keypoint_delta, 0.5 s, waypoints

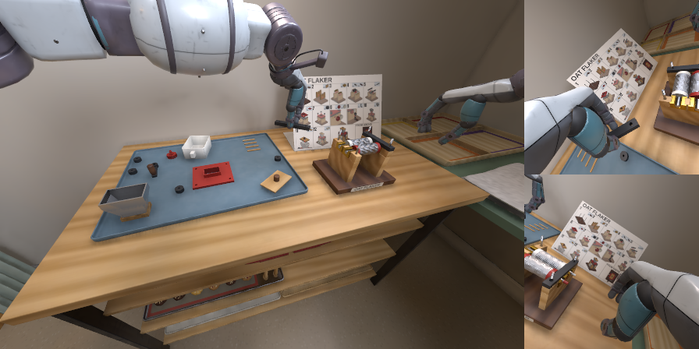R 530 234 500, -6 99 10, -22 -11 97, 45, tips 22 25 153, 29 90 155, 6 91 154. L 100 221 563, 0 100 1, -41 1 -91, 13, tips 21 -41 153, 30 -73 155, 6 -75 155. Camera 400, 0 62 78, 100 0 0

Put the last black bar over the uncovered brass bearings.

R500499500499500504501501495t500499500 L546486470503500514502501484t502486496i499510497m499504499
